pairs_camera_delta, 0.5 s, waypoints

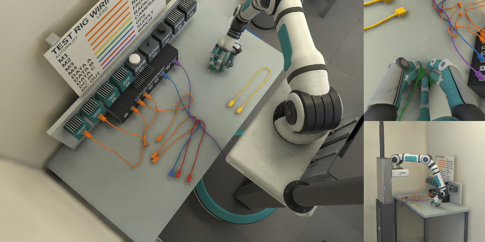R 170 -252 1382, -37 82 43, -74 -55 40, 28, tips 0 -23 147, 20 -7 147, 12 17 147, -12 19 148, -22 -9 147. Base. Camera 2126, 2 -29 -96

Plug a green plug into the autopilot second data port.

position x=+0 y=+1 z=+2 grip=-28 thumb thumb_x=+0 thumb_y=+21 thumb_z=-13 index index_x=-26 index_y=+9 index_z=-18 middle middle_x=-16 middle_y=-22 middle_z=-18 ring ring_x=+16 ring_y=-24 ring_z=-20 little little_x=+28 little_y=+12 little_z=-19 | base forward=+0 left=+0 turn_left=+0.0
